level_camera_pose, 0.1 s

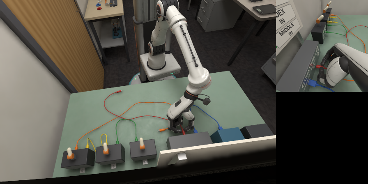R 172 714 219, 26 80 -54, -96 26 -8, 0, tips 24 52 155, 26 79 157, 9 63 91, -14 60 81, -31 58 74. Base. Camera 748, -8 82 56, 100 9 0
R543679305526580446404526492000t500500500i500500500m500500500r500500500l500500500 B500500500

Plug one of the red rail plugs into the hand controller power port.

R543679304526580446404526492000t500503499i501497498r500501499l501500500
